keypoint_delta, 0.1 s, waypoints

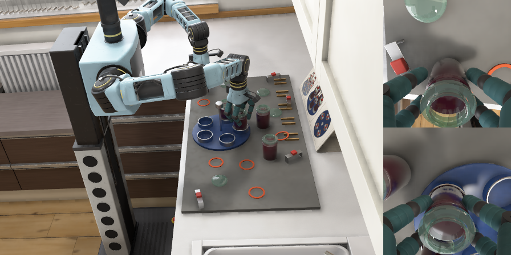R 82 989 1376, 0 100 0, -71 0 -71, 32, tips 19 -24 130, 19 24 131, -19 23 131, -19 -24 131. L -47 997 1675, 0 100 0, 9 0 -100, 42, tips 18 29 131, 19 -29 132, -19 -30 131, -19 30 131. Base. Camera 1064, -6 59 80, 100 9 0

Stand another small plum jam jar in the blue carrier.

R501500500489500489509499510t500509498i502484495m502486496r502515495 L500499500499501510501501490t500495500i500506500m500505500r500494500 B500500500
